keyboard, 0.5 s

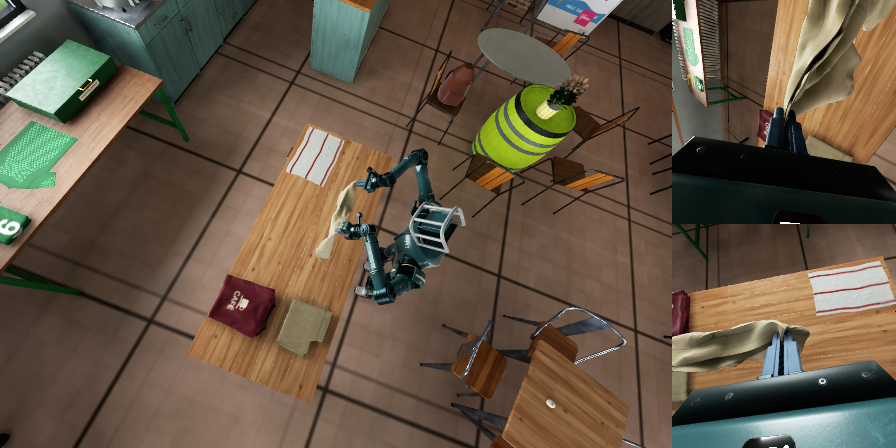R 339 1390 770, -59 77 24, 31 -5 95, 3. L 219 1390 479, -57 79 23, 73 61 -29, 4. Base. Camera 2724, 14 93 35, 99 -15 0

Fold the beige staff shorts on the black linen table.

R> a28 r5 w14 i1 q1 j1 x1 L> a31 r1 w10 i1 j2 z2
